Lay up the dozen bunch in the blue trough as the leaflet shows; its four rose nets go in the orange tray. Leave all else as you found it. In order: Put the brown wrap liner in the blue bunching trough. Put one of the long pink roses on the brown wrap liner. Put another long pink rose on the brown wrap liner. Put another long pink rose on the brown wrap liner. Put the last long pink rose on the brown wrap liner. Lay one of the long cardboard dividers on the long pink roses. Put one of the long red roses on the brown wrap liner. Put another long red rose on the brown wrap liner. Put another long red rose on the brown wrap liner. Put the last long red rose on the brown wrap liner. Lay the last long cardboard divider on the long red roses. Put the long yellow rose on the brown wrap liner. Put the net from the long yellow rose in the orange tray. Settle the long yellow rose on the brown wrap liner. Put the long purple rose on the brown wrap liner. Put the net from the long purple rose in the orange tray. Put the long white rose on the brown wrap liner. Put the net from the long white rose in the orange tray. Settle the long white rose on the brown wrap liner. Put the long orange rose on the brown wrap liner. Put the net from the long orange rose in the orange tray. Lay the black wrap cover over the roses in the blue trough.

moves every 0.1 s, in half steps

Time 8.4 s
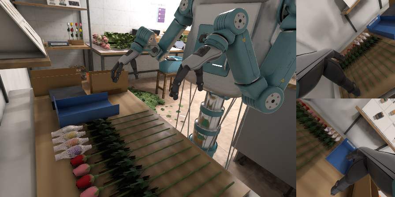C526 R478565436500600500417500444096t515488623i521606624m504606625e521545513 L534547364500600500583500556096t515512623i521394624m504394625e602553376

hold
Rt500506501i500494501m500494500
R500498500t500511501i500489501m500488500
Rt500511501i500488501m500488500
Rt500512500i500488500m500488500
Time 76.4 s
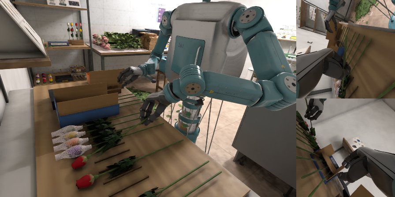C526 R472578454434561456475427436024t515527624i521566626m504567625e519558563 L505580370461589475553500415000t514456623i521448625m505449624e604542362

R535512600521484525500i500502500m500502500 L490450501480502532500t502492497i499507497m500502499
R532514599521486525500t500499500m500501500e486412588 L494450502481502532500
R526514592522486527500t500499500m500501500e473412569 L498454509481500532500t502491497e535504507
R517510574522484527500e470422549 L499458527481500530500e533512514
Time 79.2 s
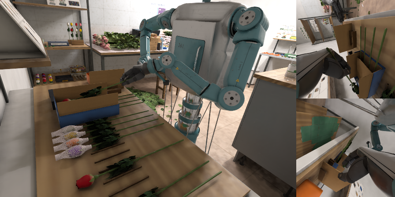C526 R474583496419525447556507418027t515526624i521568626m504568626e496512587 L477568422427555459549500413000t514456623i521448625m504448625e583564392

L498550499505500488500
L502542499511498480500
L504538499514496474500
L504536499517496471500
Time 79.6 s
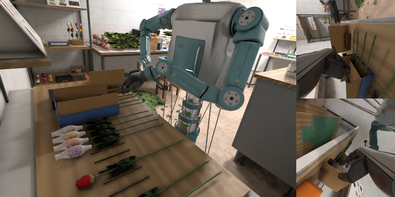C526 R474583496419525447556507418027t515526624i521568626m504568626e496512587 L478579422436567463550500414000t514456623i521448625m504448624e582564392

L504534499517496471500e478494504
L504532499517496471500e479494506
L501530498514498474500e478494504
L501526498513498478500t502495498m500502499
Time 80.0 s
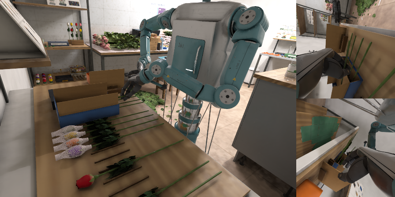C526 R474583496419525447556507418027t515526624i521568626m504568626e497512587 L479586422452583470553500415000t514456623i521448625m504448624e578562393

L501520498509498485500t502494498i500506498
L502512499506498490500
Lt501499499i500502499m500498500
Lt501507501i500495500m500493501
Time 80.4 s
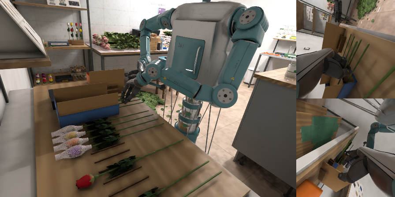C526 R474583496419525447556507417027t515526624i521568626m504568626e497512587 L479589422459588474554500416000t514456623i522448625m504448624e576562393

L498500501t501512501i500490500m500490501
Lm500491501
Lt500507501
hold
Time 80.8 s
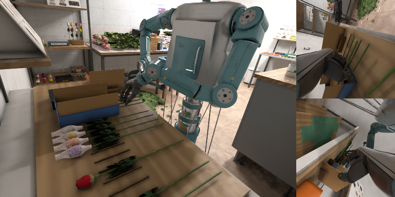C526 R474583496419525447556507418027t515526624i521568626m504568626e497512587 L479589422459588474554500416013t515467624i522439625m504439625e576562393

L500496500
L502480499
L503460497
L511446479501500498500
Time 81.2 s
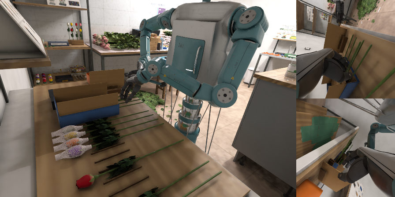C526 R474583496419525447556507418027t515526624i521568626m504568626e497512587 L480585422459588474554500416016t515469625i522438625m504437626e575561392

L521446455504500493500t500501500i499499501m500499500
L534466431506500490500
L542486417507498488500i500499500
L549500411507498488500
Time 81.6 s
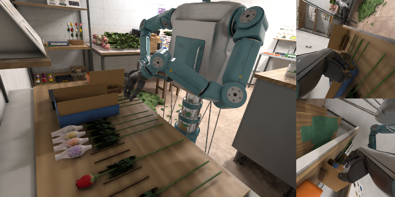C526 R474583496419525447556507418027t515526624i521568626m504568626e497512587 L487577409465591477554500416018t515469625i521437626m504437626e579557382

L551506410507500488500t500501500
L551510410509500487500i500499500e546482461
L549510411509500485500t500501500m500499500e543482466
L549510411507500486500
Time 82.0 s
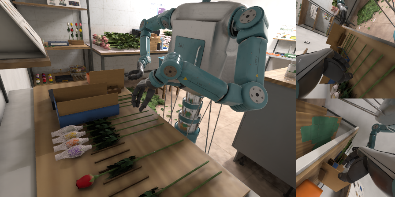C526 R474583496419525447556507418027t515526624i521568626m504568626e497512587 L498579390473595483554500416019t515470625i521436625m504436626e589553374

L546508409507500488500t500501500i500499500
L544506410507498488500
L543506412507498486500i500499500m500499500
L544510414507500486500
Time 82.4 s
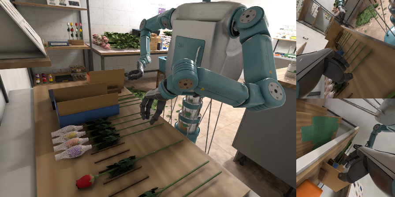C526 R474583496419525447556507418027t515526624i521568626m504568626e497512587 L509581372482598488555500416021t515471625i521435625m504435626e595547367

L544514416505500488500
L537524430504500493500
L528532449503500495500
L518530466
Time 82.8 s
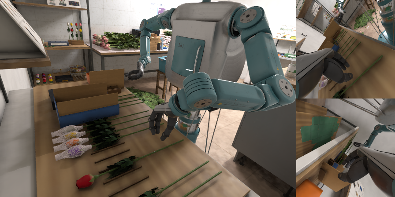C526 R474583496419525447556507418027t515526624i521568626m504568626e497512587 L516585358488599492554500416021t515471625i521435625m504435626e598544364

L511522480
L506512490
hold
hold
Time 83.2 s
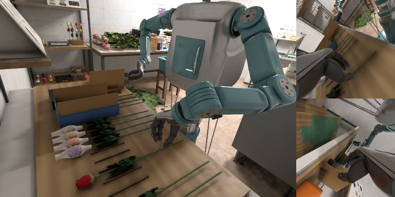C526 R474583496419525447556507418027t515526624i521568626m504568626e497512587 L519588354489599492554500416021t515471625i521435625m504435626e598544364

hold
hold
hold
L498500501
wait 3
L498514501
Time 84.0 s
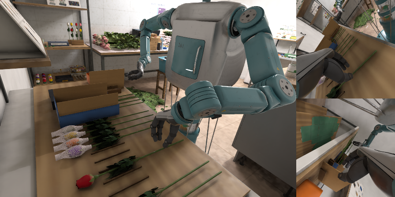C526 R474583496419525447556507418027t515526624i521568626m504568626e497512587 L518589354488599492554500416021t515471625i521435625m504435626e598544364

L496528499t500499500i500501500m500501500
L496536499
L497536497
L497530497t500499500i500501500m500501500
